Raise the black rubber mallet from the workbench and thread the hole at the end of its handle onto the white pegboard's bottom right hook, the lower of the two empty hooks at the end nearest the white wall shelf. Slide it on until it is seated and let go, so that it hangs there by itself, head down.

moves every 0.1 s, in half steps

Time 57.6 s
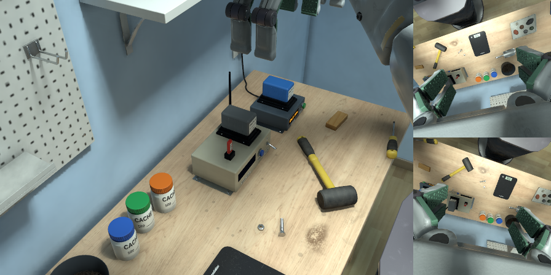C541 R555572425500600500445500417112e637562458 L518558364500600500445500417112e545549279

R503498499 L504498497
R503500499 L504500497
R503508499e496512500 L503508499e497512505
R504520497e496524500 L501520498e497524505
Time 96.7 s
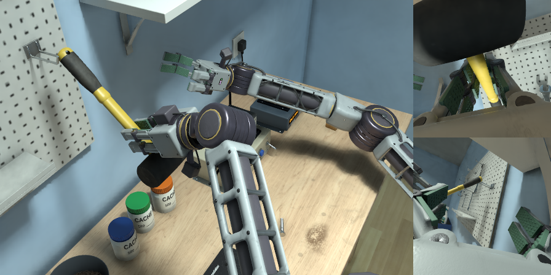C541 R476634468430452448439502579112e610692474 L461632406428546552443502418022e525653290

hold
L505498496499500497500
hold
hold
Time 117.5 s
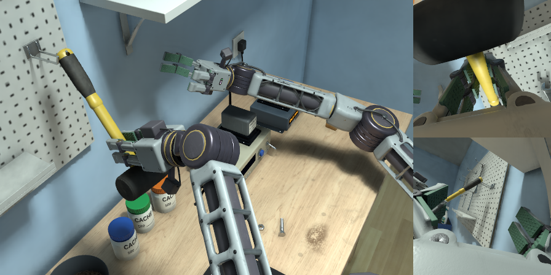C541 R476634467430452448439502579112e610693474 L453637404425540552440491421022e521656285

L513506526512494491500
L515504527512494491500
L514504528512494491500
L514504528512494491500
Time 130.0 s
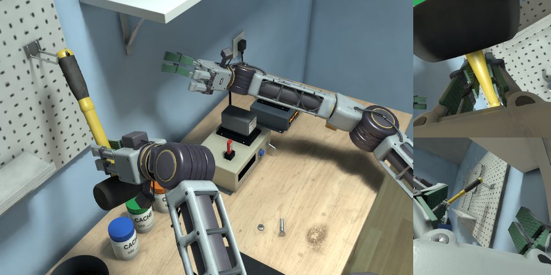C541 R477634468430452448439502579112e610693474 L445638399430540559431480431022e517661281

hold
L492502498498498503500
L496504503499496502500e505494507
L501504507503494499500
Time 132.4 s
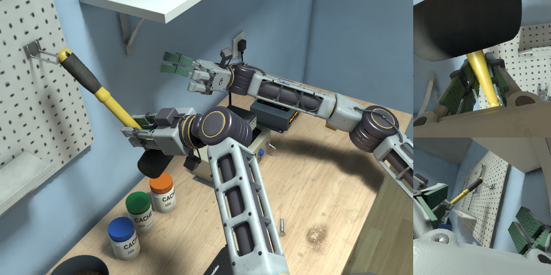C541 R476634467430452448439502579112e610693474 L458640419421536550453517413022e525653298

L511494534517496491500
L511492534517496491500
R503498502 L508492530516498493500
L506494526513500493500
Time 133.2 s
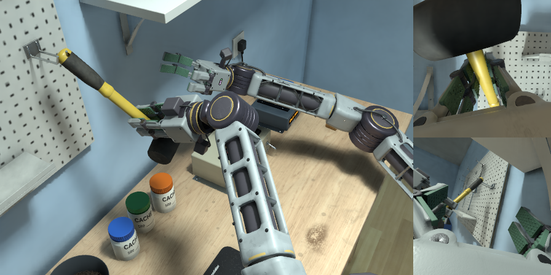C541 R476634467430452448439502579112e610693474 L460638426420537547462529412022e527652307

L504494518
hold
L501496514508504498500
L502496513
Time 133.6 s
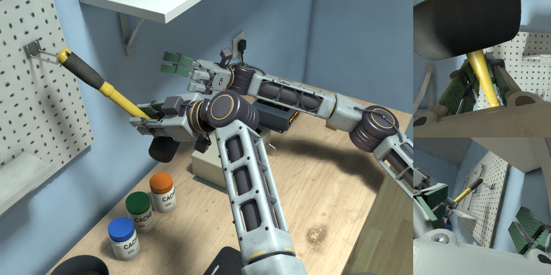C541 R476634467430452448439502580112e610693474 L461638427420537547462530412022e527652307

hold
L499498506504506500500
L496500503503508502500
L495502497500508504500
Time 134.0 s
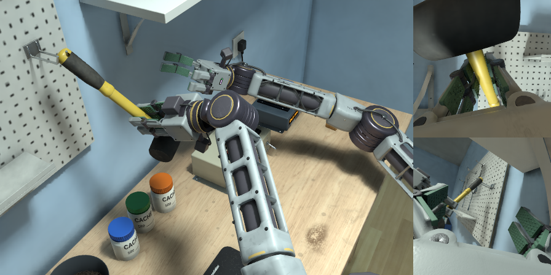C541 R476634468430452448439502580112e610693474 L461638427420537548462530413022e527652307

R503498499 L492504491497510505500
L488508484493512508500
L487510479492512509500
R496496491500500500500 L481510473490512510500
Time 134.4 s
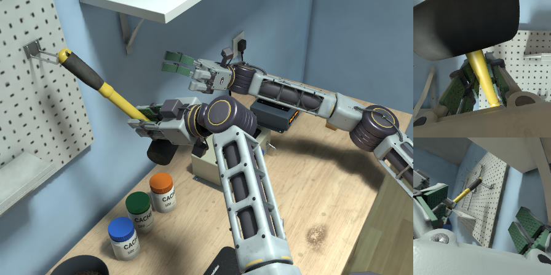C541 R477634468430452448439502579112e610693475 L460639425421536550457527414022e525652303

L479510472487512511500
L481510473490510510500
R503498499 L481508478490510510500
L481506478490508510500
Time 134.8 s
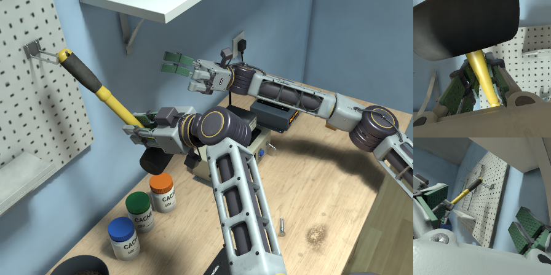C541 R476634468430451448439502580112e610693474 L458640421423536552452521415022e523654298

L477508476487510511500
L473508471485512514500
L471506470482512515500
L474504474485510514500
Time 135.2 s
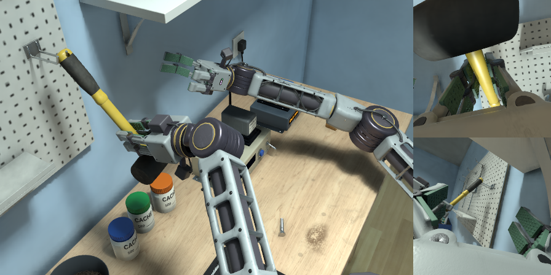C541 R476634467430452448439502579112e610693474 L455641416424535555445511417022e521655293

L474504476486508513500e494506483
L474502476486508513500e495506484
R499498497 L474502476486506513500
L474502476487506511500
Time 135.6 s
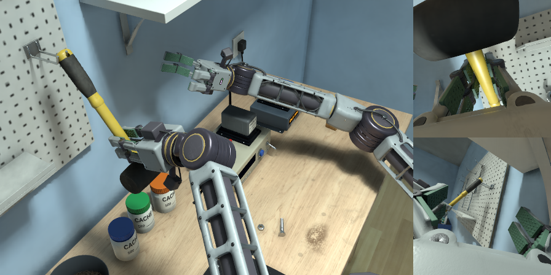C541 R476634468430452448439502580112e610693474 L451641411425535557440501420022e520656288

L474500476487508511500
L474500476487508511500
R502498497 L474498476487506511500
L475498479488506509500
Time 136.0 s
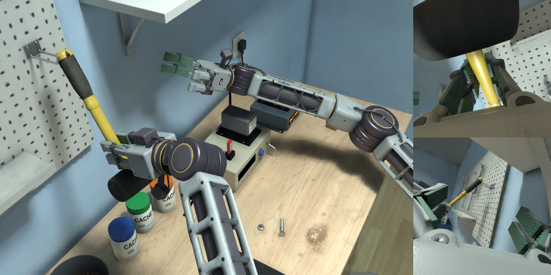C541 R476634468430452448439502580112e610693474 L448641407426535558436493423022e519658284

L477496480488506509500
L478496483490506510500
L479496484491506508500
L475494479487506511500
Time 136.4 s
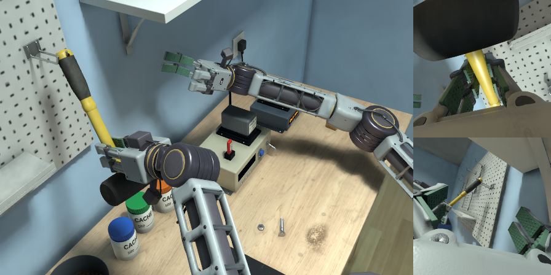C541 R477634468430451448439502580112e610693475 L446641404428535559434487426022e518660282

L473492478486508513500
L475492479487506511500
R499498497 L481492485491504508500
L483492486492504507500
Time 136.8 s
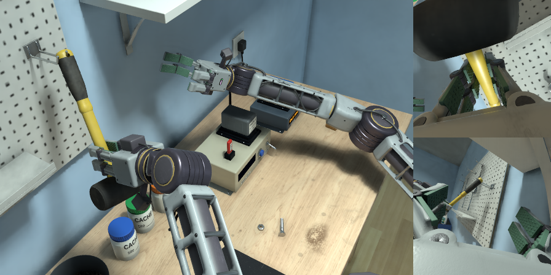C541 R476634468430451448439502580112e610693474 L443640401429536560431480430022e517661281

L481492485491504508500
L481492485
R500496496
hold
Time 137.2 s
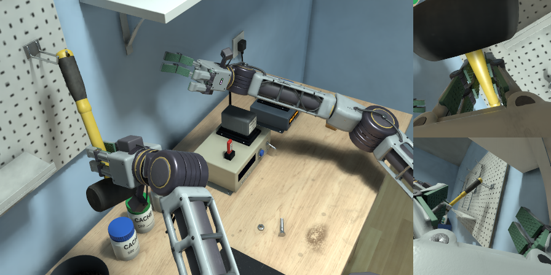C541 R477634468430451448439502580112e610693474 L442640400429536560431477432022e516662280

hold
L491496495497500505500
L496498500501498503500
R500498496 L500500504503496502500
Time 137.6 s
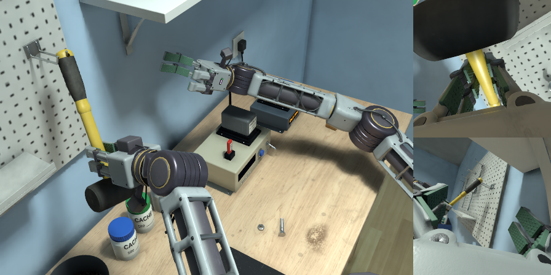C541 R476634468430452448439502580112e610693475 L442640400429536560431477432022e516662281

L504502509505494498500
L508504514508494498500
L513506519511492497500
R503498502 L516508525513490493500e507492513
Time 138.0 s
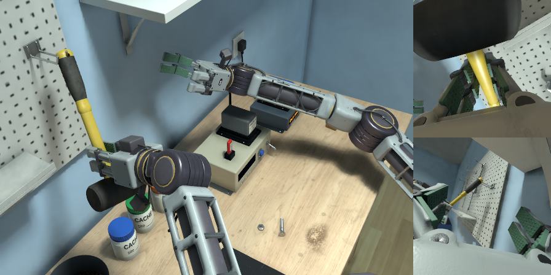C541 R476634467430452448439502580112e610693475 L442640401427534559433478429022e517661281

R505498503 L521510532517492491500e506490517
L520510534517492491500
L517508530514494492500
R500498500 L514506528514494492500
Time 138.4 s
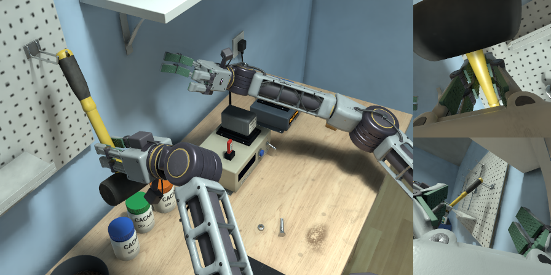C541 R476634467430452448440502580112e610693475 L446641406425533557437488423022e519659283

L513506530513494493500
R502498501 L515506534517494491500
L519506540519492490500
L519506543520492488500
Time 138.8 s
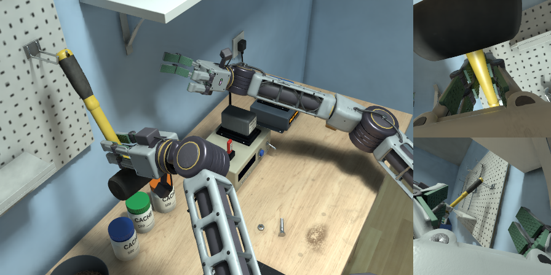C541 R476634467430452448439502580112e610693474 L448642410423532555441496419022e520657287

R503500504 L515504538517494491500
L513502535516496493500
R501498498 L511502534516496493500
L511500534516496493500
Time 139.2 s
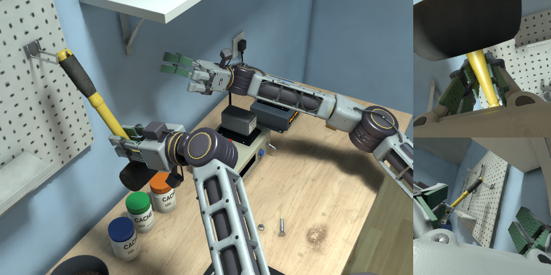C541 R476634467430452448439502580112e610693474 L451643414421531554445505417022e521656291

L511500534514496492500
L510500531514498492500
L508498530513498493500
L509498533514496492500
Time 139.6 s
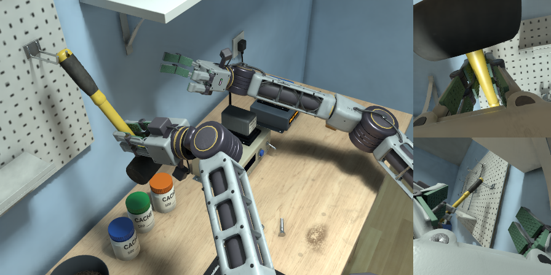C541 R476634467430452448439502579112e610693474 L453643419420530552449513415022e522655295

L512498536517496491500
L511498538517496491500
L509498533516498493500
R501498498 L507498529513500493500
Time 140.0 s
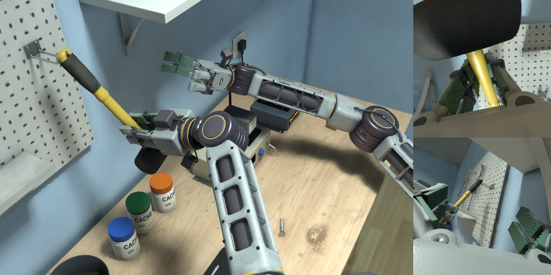C541 R476634468430452448440502580112e610693475 L455642424418529550455522414022e523654301

L506498526513500493500
L506498526513500493500
L507496529514500492500
L508496527516500493500
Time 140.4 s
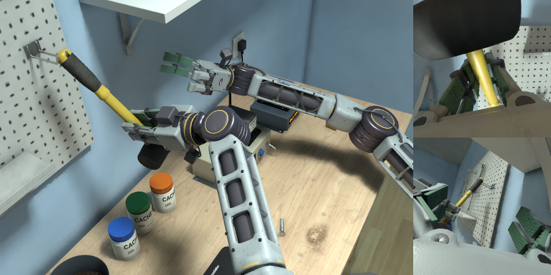C541 R476634467430452448439502580112e610693474 L456642427418529549458526413022e524654304

L506496526
L506498522512502495500
L504498518
hold
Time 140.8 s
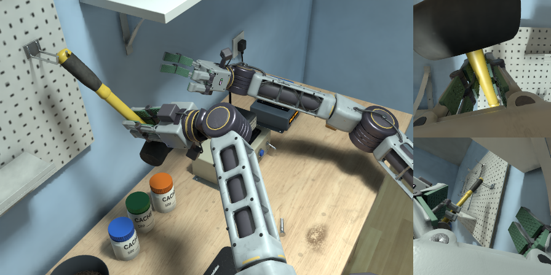C541 R476634467430452448439502580112e610693474 L457641428417529548459529413022e525653306

hold
L500500509505506498500
L497502505503508502500
L494504499500508504500
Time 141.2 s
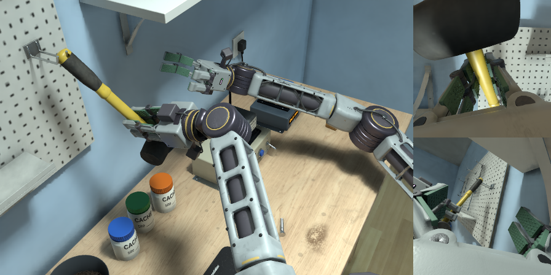C541 R476634468430452448440502580112e610693475 L457641428418529549459530414022e524654306

L492506493499510506500e492506482
L488508489495510509500
R500496496 L484510484492510509500
R498496495 L480512479490510510500
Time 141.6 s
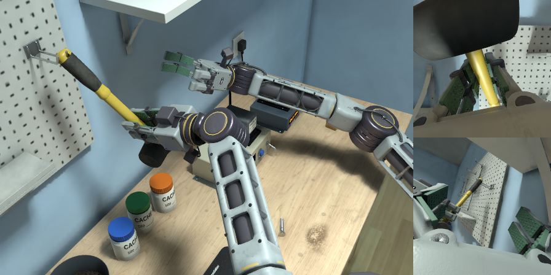C541 R477634468430451448439502580112e610693474 L456641427419528551456528415022e524654303

L477512476488510514500
L474512476488510514500
R501498498 L476510482489508512500
L476510482490508510500
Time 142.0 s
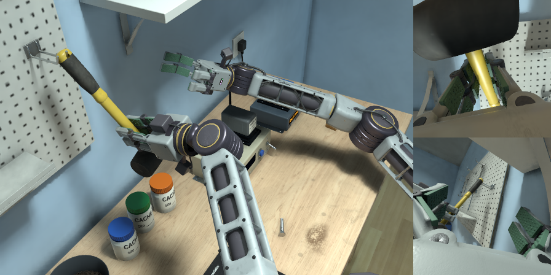C541 R477634468430451448439502580112e610693474 L453643423420526554449519416022e522655297

L473510478488508514500
L469510473485510514500
L470508476486508513500
L472506477488508514500
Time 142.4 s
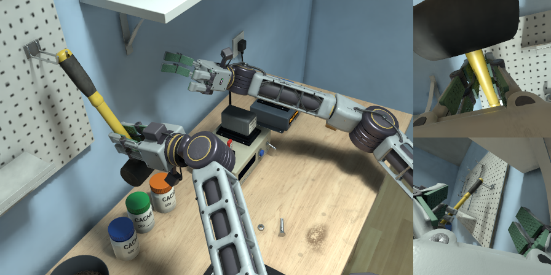C541 R477634468430452448439502579112e610693474 L450644419421525556444510418022e520657292

Re497494496 L472504480489506512500
R499498497 L474502481489506512500
L472502480487506511500
L468502475485506514500
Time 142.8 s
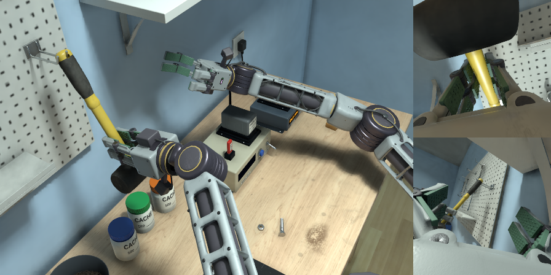C541 R477634468430451448439502580112e610692474 L446645414423524559440501420022e518658288

L470500476486506513500
L472500480487506511500
L476498482490504510500e498504492
R503498499 L478498483490504510500
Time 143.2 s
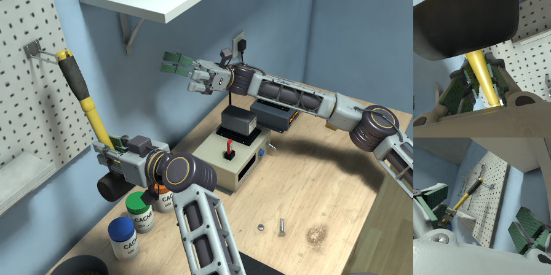C541 R476634468430452448439502580112e610692474 L442645410424523561436491424022e517660284

L479496484491504508500
L478496483488502509500
L480496486491502508500
L480496486491502508500
